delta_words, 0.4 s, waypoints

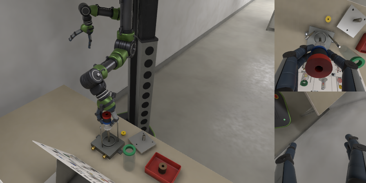R -391 610 1399, -48 85 -20, -79 -52 -33, 126, tips 0 -75 146, 12 74 147, -12 74 147. L -118 711 707, 0 100 0, 89 0 -46, 29, tips 0 23 145, 12 -23 146, -12 -23 146. Base. Camera 882, 2 59 80, 100 -4 0

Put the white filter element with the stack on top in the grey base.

R right 0i500500500m500500500 L right 2 down 54 close 15t500489497i500511497m500509497 B500500500
